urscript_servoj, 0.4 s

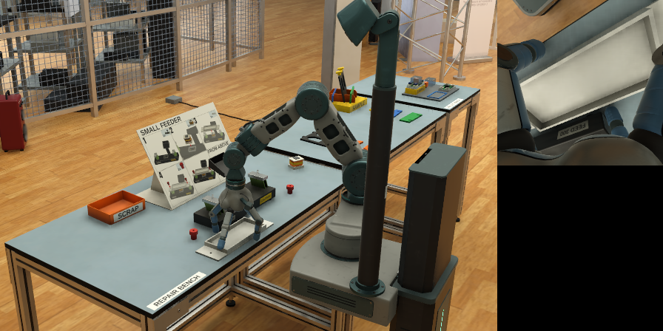R joints 77 -100 28 109 0 43 13, 443 -11 24, 0 0 -100, 98 18 0, 117, tips 0 -68 157, 123 0 139, 0 68 157, -124 0 138. Torso joints 591. Base. Camera -512 1510 995, 47 -79 -38, -86 -51 0
servoj([1.3390, -1.7493, 0.4800, 1.9025, -0.0006, 0.7584, 0.2340])
rq_move(69)
set_thumb([0.000, -0.068, 0.157])
set_index([0.123, 0.000, 0.139])
set_middle([0.000, 0.068, 0.157])
set_ring([-0.124, 0.000, 0.138])
set_torso([0.591])
set_base([0.000, 0.000, 0.0000])

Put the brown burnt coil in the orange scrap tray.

servoj([1.3187, -1.7309, 0.3655, 1.8832, -0.0014, 0.8920, 0.2366])
rq_move(68)
set_thumb([0.000, -0.069, 0.157])
set_index([0.124, 0.000, 0.139])
set_base([0.000, 0.000, -0.0003])
